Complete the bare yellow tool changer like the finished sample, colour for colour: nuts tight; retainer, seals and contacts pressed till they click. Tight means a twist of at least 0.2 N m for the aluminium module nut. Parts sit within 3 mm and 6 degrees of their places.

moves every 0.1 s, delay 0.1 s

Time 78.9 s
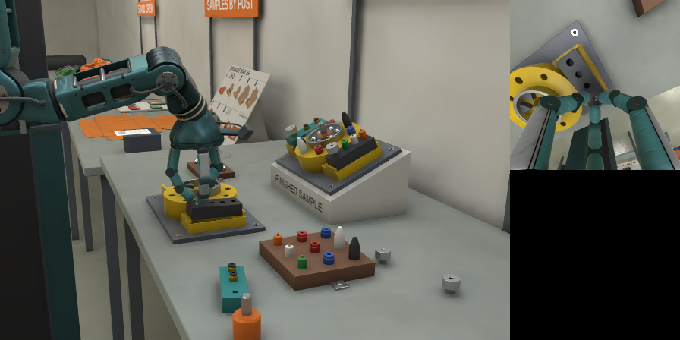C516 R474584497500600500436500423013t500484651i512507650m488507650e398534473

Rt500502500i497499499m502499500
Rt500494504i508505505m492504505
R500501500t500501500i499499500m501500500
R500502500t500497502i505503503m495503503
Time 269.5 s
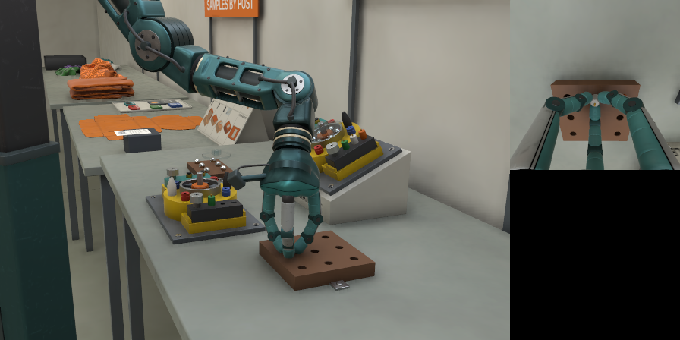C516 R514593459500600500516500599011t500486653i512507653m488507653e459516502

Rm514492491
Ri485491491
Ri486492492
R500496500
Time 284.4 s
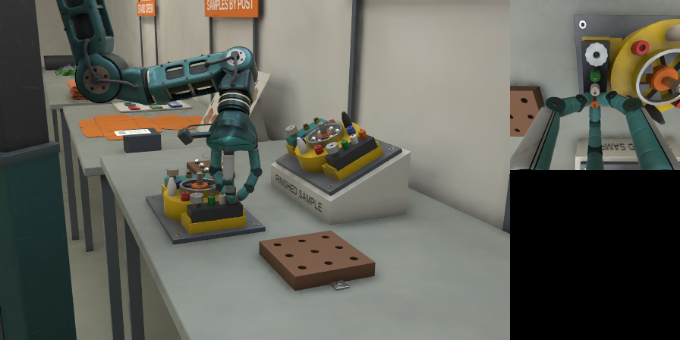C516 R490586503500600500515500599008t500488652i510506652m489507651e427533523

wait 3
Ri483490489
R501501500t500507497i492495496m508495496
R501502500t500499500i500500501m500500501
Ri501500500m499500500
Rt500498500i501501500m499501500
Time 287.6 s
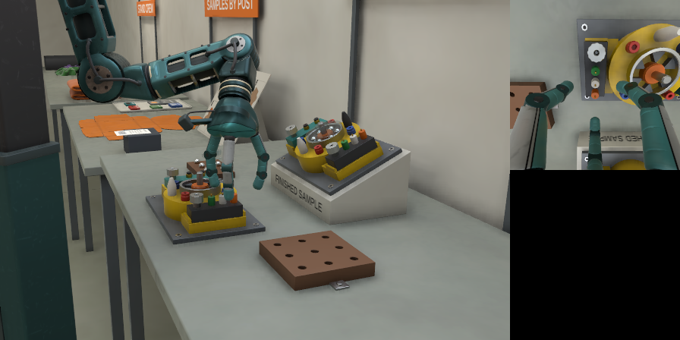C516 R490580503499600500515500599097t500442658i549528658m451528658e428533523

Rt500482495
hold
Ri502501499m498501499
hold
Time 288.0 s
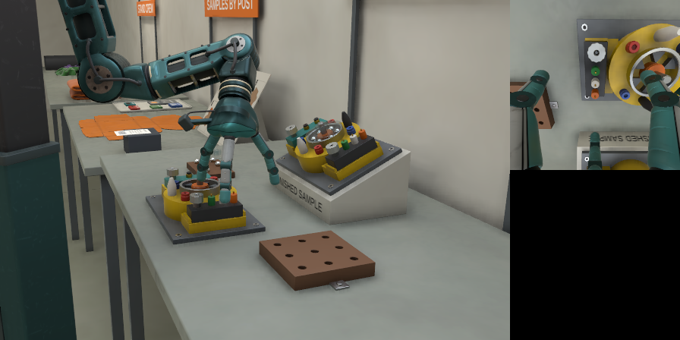C516 R490580503499600500515500599148t500416652i572542653m428542653e428533523

hold
R499492505500498500500t500507501i497499500m503499500
R497484511500495500500t500513501i492496500m508496500
R493484524500490500500t500513500i490494500m510494500
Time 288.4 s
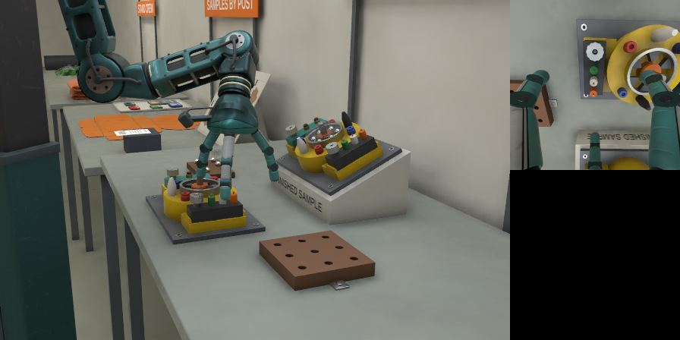C516 R490577505499600500513500599147t500419653i571541653m429541653e428533524

R489487537500485500500t500509499i491495499m509495499
R488491546500481500500t500505499i491495499m509495499
R487496550501479500500t500504500i491495500m509495500
R486499551501479500500t500505500i490494500m510494500
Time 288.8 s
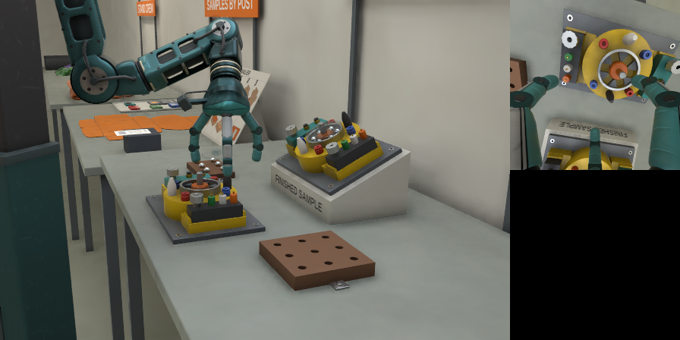C516 R486572521500600499489501599120t500431652i559534652m441534652e423534526

R486499551501479500500t500506500i489494500m511494500
R486500551501478500500t500507500i490494500m510494500
R486500551501478500500t500508500i490494500m510494500
R486500552501479500500t500508500i490494499m510494499
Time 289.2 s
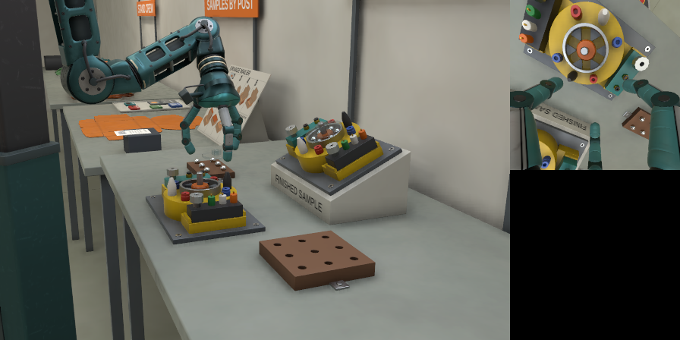C516 R479572543500600499458501591097t500438652i547527652m453527652e418534527

R487501553501479500500t500508500i490494496m510494496
R487501553501479501500t500508500i490494491m510494491
R487500552501479501500t500509500i489494486m511494486
R487500552501478500500t500511497i489494488m511494488
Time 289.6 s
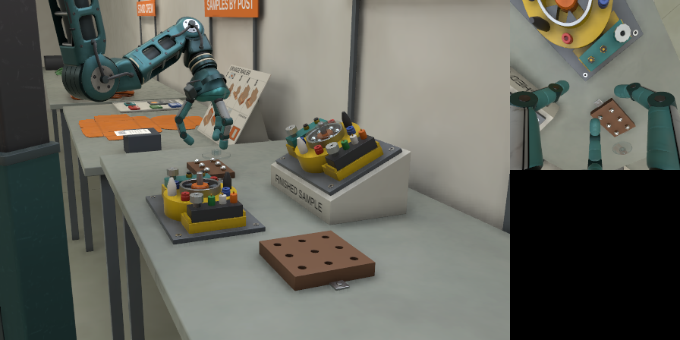C516 R473572566500600499432501573070t500448652i534520647m466520647e419534531

R486501552501478500500t500512492i490494492m510494492
R487501552501479501500t500512489i491495497m509495497
R488501552501479501500t500512487i495497499m505497499
R488501550501480500500t500511491i495497500m505497500
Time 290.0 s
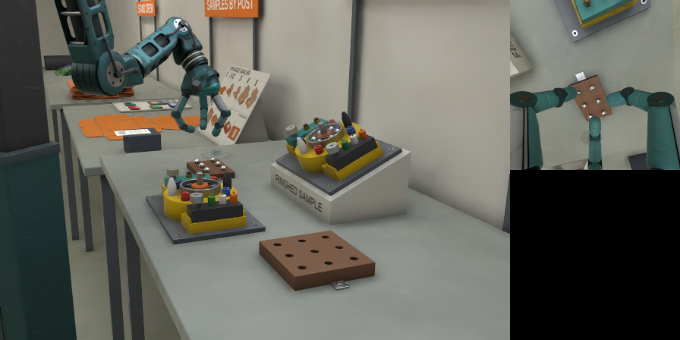C516 R468573588500600499412501547042t500463643i523513637m477513637e421532540

R489501546501481500500t500509495
R490502538501484501500t500506499i498499500m502499500
R492503530501487501500t500505500
R495504521501491500500t500505500
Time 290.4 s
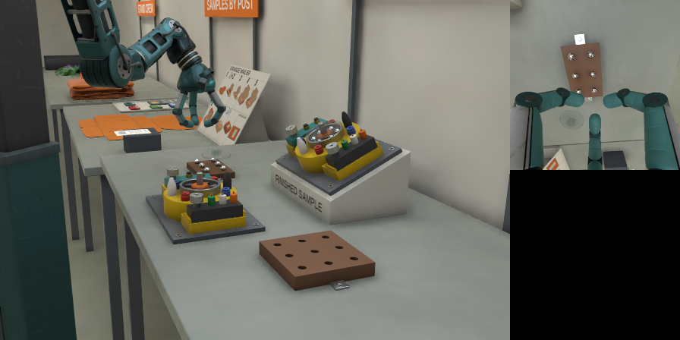C516 R463574607500600499403500522030t500474637i519511637m481511637e422530550

R497504513501495500500
R498503506501498500500
hold
R500500500
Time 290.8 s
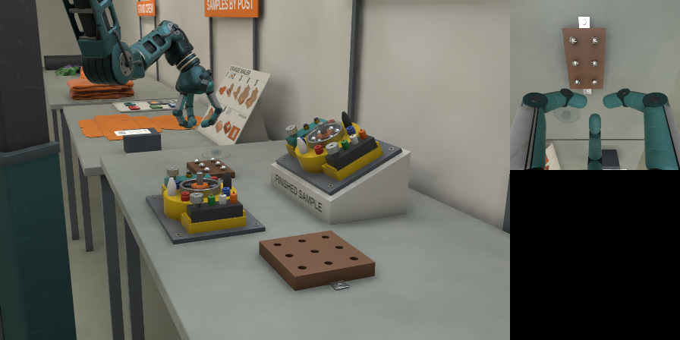C516 R462575612500600500401500515027t500478637i519511637m481511637e422528554

hold
hold
R500505500e500505499
R500513500e500514499
R500521500e500521499
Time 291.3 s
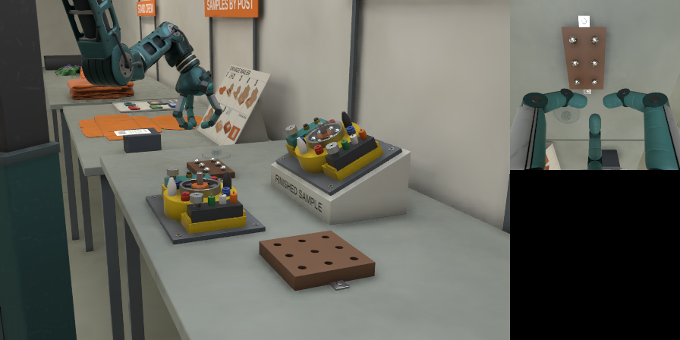C516 R462577612500600500401500516027t500478637i519511637m481511637e422529553

R500523500e500522500
R500521500e500521500
R500516500e500519500
R500508500
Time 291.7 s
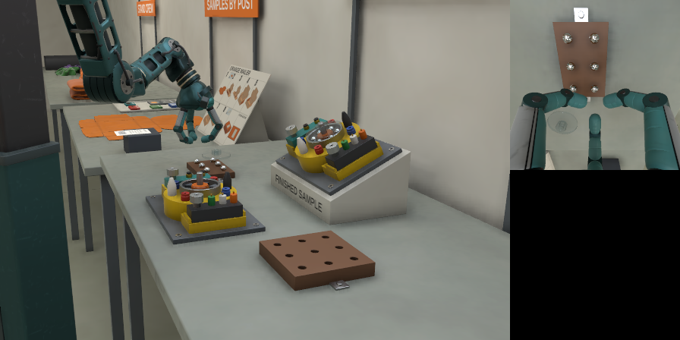C516 R461586612500600500401500516027t500478637i519511637m481511637e422538553

hold
hold
hold
hold
R500508500
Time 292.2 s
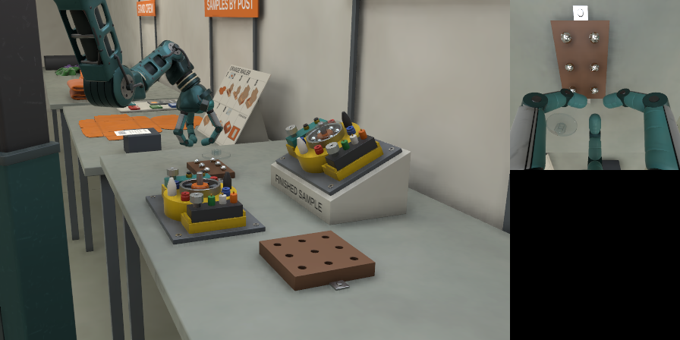C516 R462587612500600500401500516027t500478637i519511637m481511637e422541553

R501517500
R501523499
R500524499
R500519500
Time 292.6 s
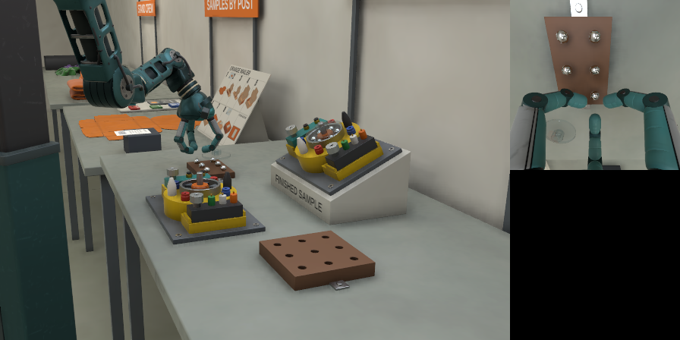C516 R462593612500600500401500516027t500478637i519511637m481511637e422541553

R500512500t500502500i497499500m503499500
R500506500t500504500i496497500m504497500
R500503500t500504500
Rt500504500i495497500m505497500
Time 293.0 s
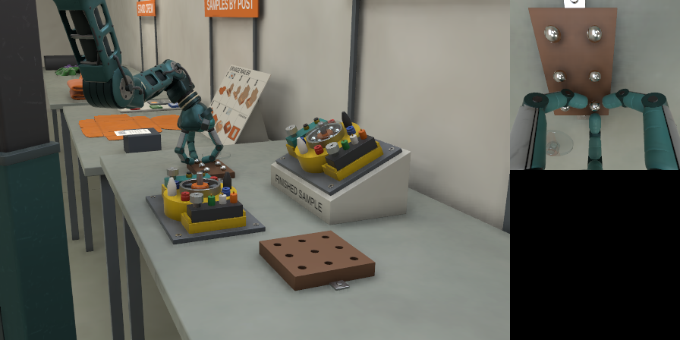C516 R462599612500600500401500516023t500480637i517510637m483510637e422541553

Rt500504500i495497500m505497500
Rt500504500
Rt500504500i495497500m505497500
Rt500500499i499499499m501499499
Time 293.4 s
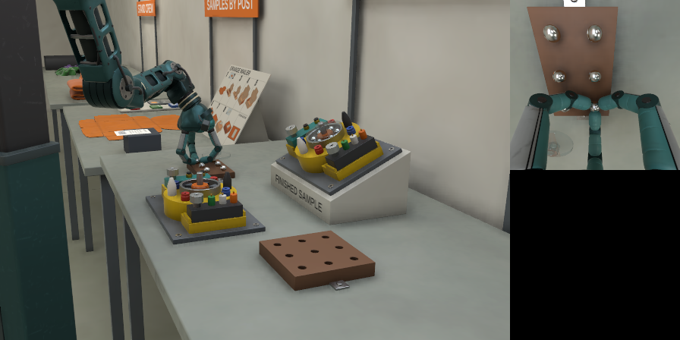C516 R462600612500600500401500516013t500485637i513507637m488507637e422541553

Rt500501498i496498497m504498497
Rt500503496i494496494m506496494
Rt500505497i493496494m507496494
hold
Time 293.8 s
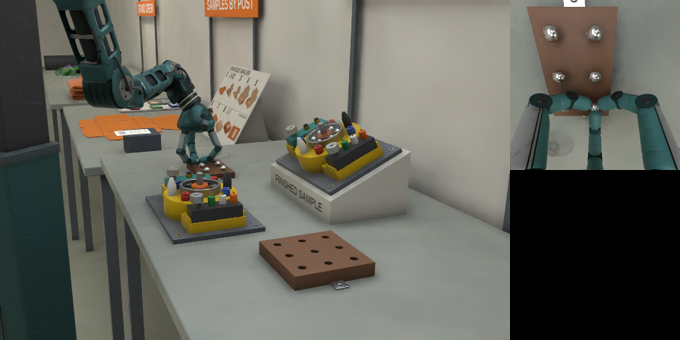C516 R462600612500600500401500516011t500485636i512507637m489507636e422541552

Rt500504498i494496496m506497496
R500498500
R500490500
R500480497
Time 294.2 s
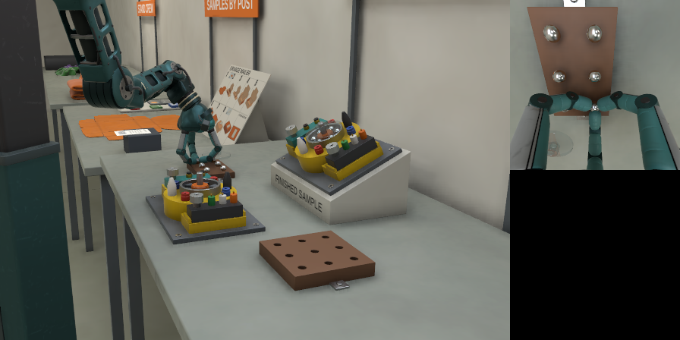C516 R462599612500600500401500516010t500486636i511507636m489506636e422541552

R502469487500502500500
R504464474500506500500
R506470460500509500500
R507480449500510500500
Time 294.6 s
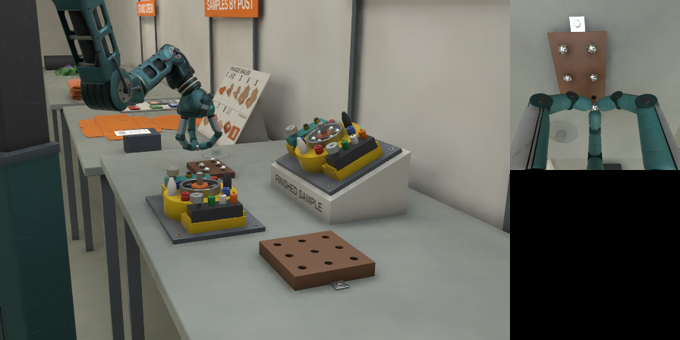C516 R463587606500600501402500520010t500486636i511507636m489506636e421542549

R508488444499511500500
R508493442499512501500
R508495442499513501500
R508496442499513500500
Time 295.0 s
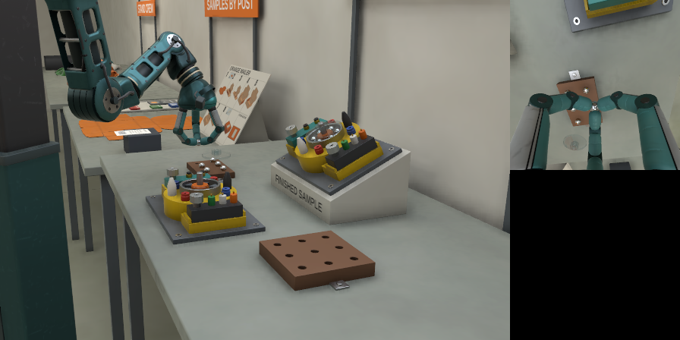C516 R466581583500600501406500535010t500486636i511507636m489506636e418546535

R508496443499512500500
R508495442499512500500
R508495443499512499500
R508495442499512499500
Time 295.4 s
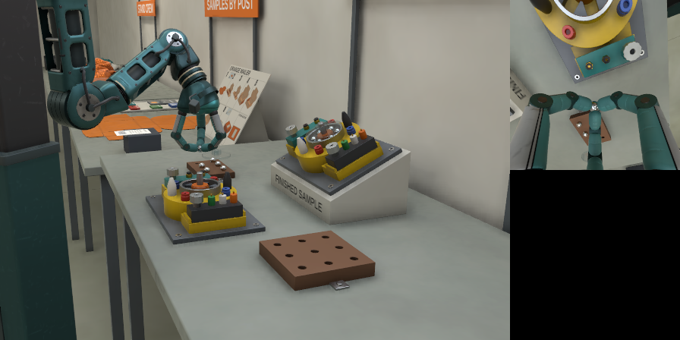C516 R469579558500600501415499552010t500486636i511506636m489506636e411547524

R509496443499512500500
R509498443499512500500
R509501446499512500500
R507506451498511500500
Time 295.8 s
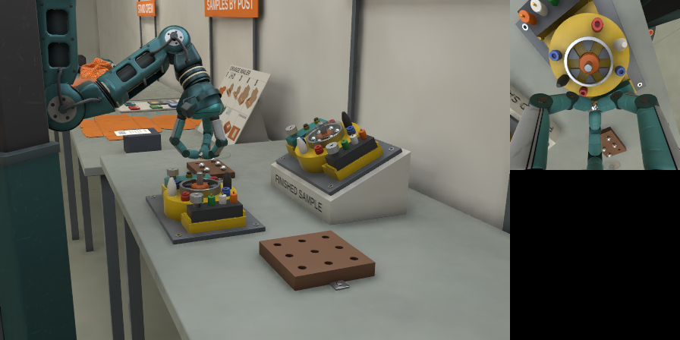C516 R473577533500600501425499566010t500486636i511506636m489506636e404546521

R505514464498507499500
R503521478499504499500
R502521490
R501517498499501500500
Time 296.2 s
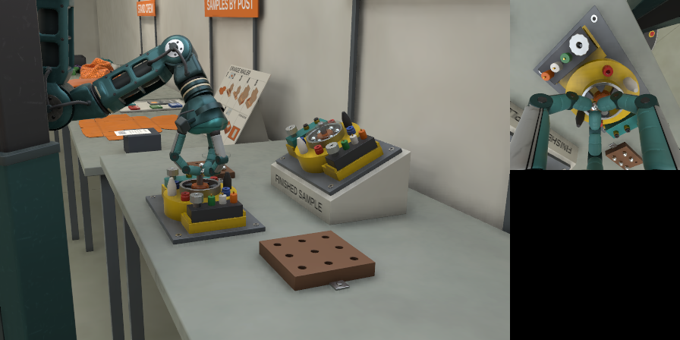C516 R475582517500600501433499575010t500486636i511506636m489506636e401546523

R500510501
hold
hold
hold
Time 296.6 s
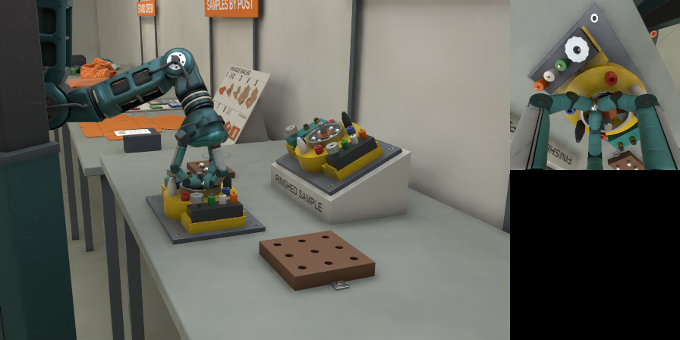C516 R475587517500600500434500575010t500486636i511506636m489506636e400546523

R500499500t500502499i497498498m503498498
Rt500499500i499500500m501500500
R501499500i501500500m499500500
Rt500498500i502501500m498501500
Rt500496500i505503500m495503500
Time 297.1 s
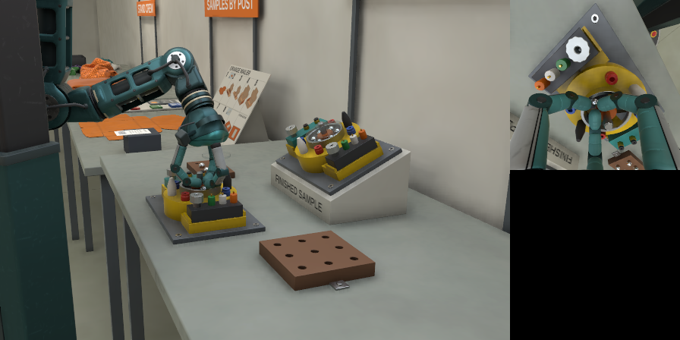C516 R475587517500600500434500575011t500485636i511506636m489506636e400546523

R500498500t500494500i507504500m493504500
R499489501
R499480505
R499476521500498500500t500499501
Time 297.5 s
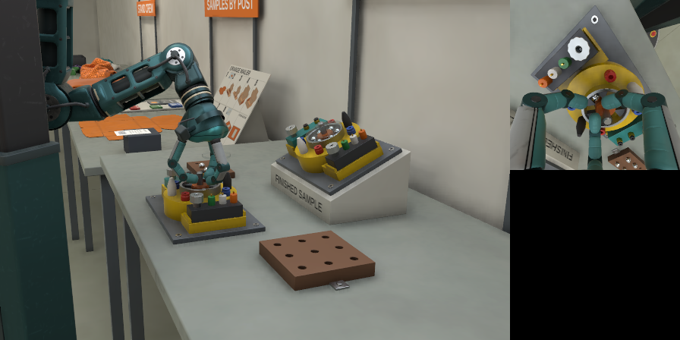C516 R475583517500600500434500575024t500479636i518510636m482510636e401546523

R499477540500497500500t500499501
R499484553500496500500
R499492560500495501500
R498497563501495501500
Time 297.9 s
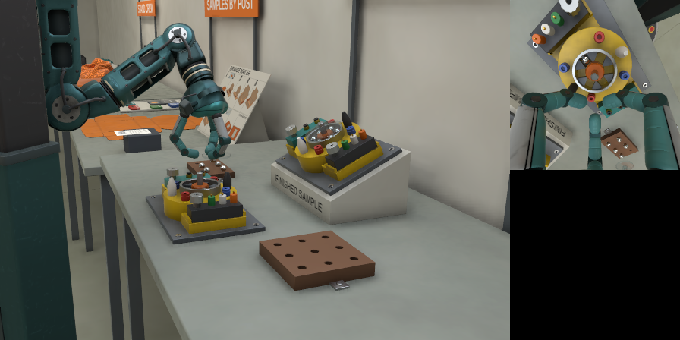C516 R475575535501600500431501572026t500478637i518511636m482511636e407546522

R498499564501495500500
R497501564501494499500
R497501563502493498500
R497500563503492497500
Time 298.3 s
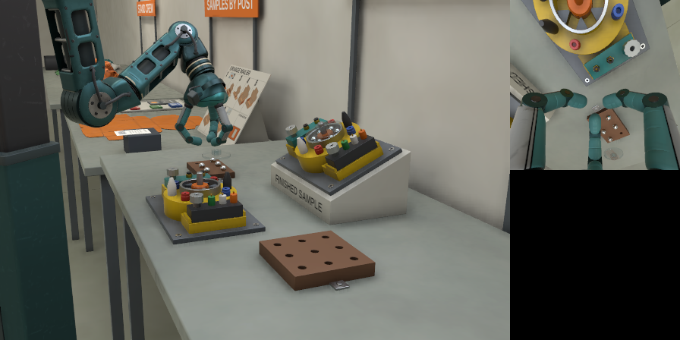C516 R474575562502600500425502566026t500478637i518511636m482511636e417546530

R497500563503493498500
R498500563502494499500
R499501564501495501500
R500507562499497503500
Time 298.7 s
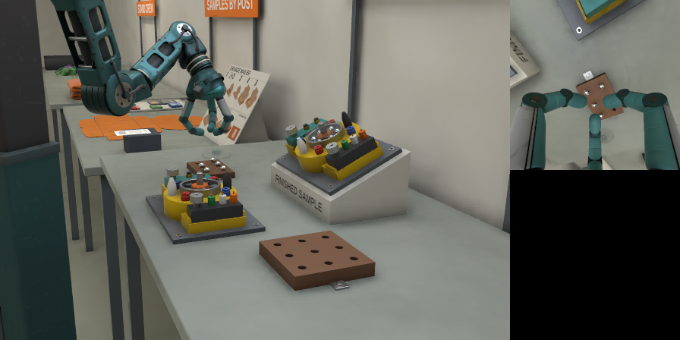C516 R473575590505600502419503558026t500478637i518511636m482511636e424543544

R500515558498500504500
R499528548499500503500
R499539535500498501500
R499541518
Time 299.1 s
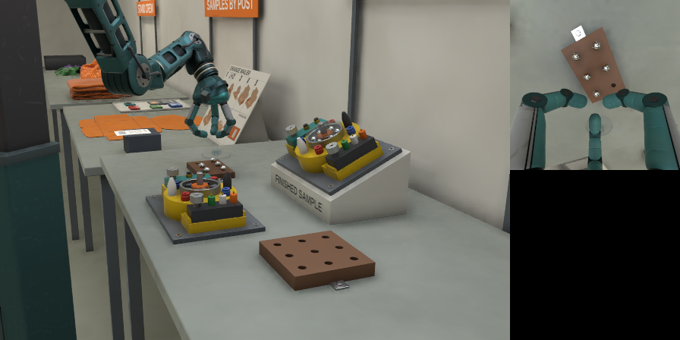C516 R472584613500600499418501557026t500478637i518511636m482511636e430535562

R500537505
R500528500
R500518499t500503500i498499501m502499501
R501509500501500500500t500506500i496498501m504498501
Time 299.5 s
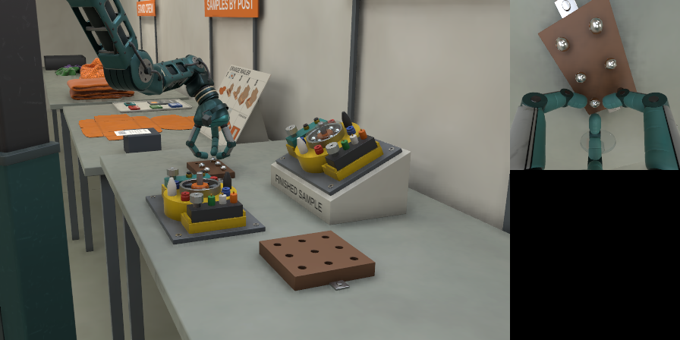C516 R472598616500600499417501556026t500478637i518511636m482511636e430533566

R501504500i496498500m504498500
R500501500t500505500i495497500m505497500
Rt500504500i495497500m505497500
Rt500504500
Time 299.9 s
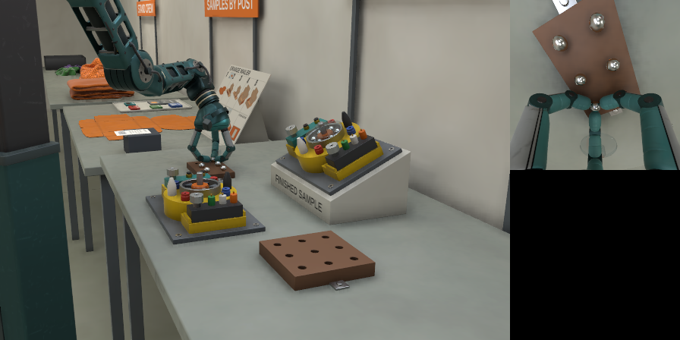C516 R472599616500600500417500556015t500485637i514508637m486508637e430533566

Rt500504500i495497500m505497500
Rt500500499i498499498m502499498
Rt500502497i495497496m504497496
Rt500504496i493496494m507496494
hold
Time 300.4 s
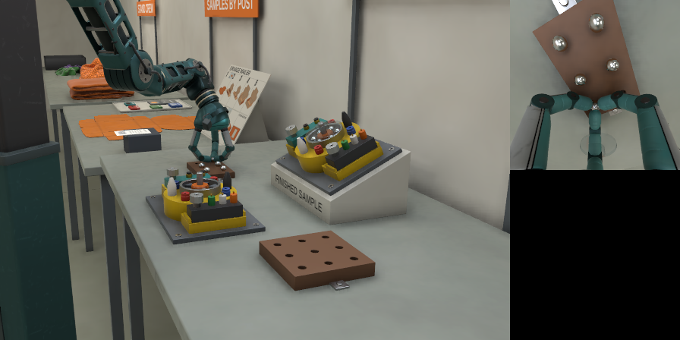C516 R472599616500600500417500556011t500486637i512507637m488507637e430533566

Ri493496495
hold
R500499499
R500490497
R501481493
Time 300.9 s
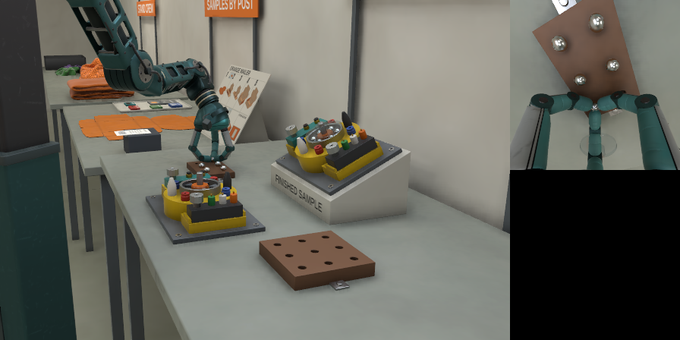C516 R472599615500600500417500556010t500487636i512507637m488507637e430533566

R502477478500499500500
R503478460500498500500
R505482447500497500500
R505486441500496500500
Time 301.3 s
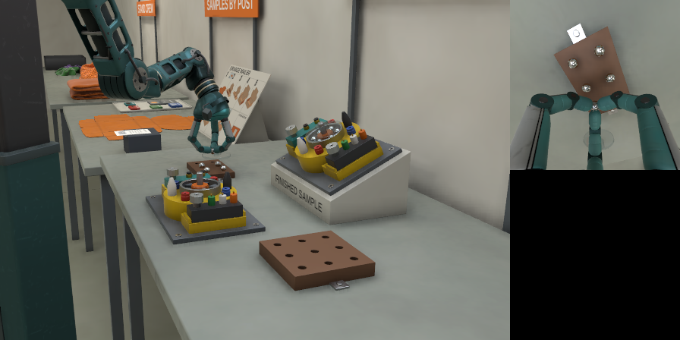C516 R473590606500600500416500554010t500487636i512507637m488507637e428538557

R505489439499497500500
R505490439499497500500
R505491439499497500500
R504491439499497500500
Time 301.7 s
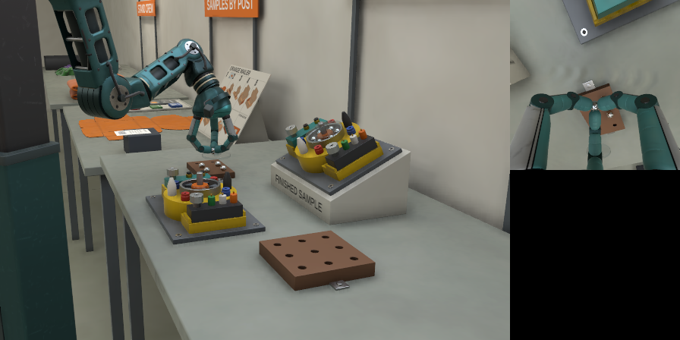C516 R475585580500600501414500550010t500487636i512507637m488507637e422545538

R504490439499497500500
R505490439499496500500
R505491440499496500500
R504492441499497500500
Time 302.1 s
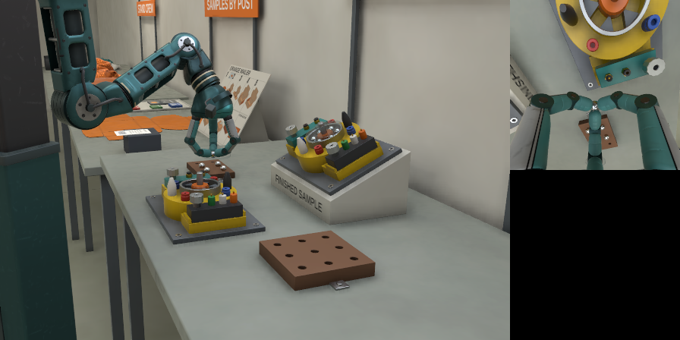C516 R477580554500600501411500546010t500487636i512507637m488507637e412547525

R504495443499497499500
R504500447499497499500
R504511459
R503520475500499500500
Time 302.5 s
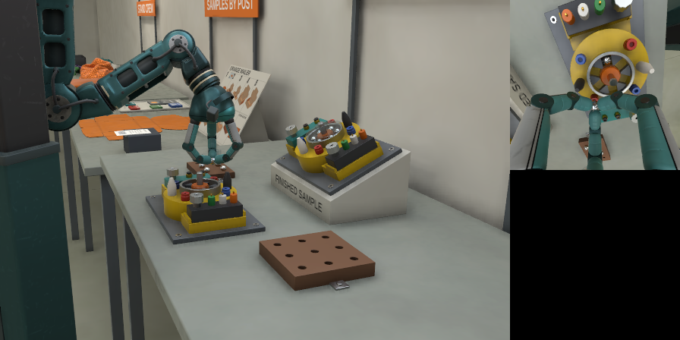C516 R479578529500600500409500541010t500487636i512507637m488507637e403546522

R502521489
R500516497
R500509500
hold
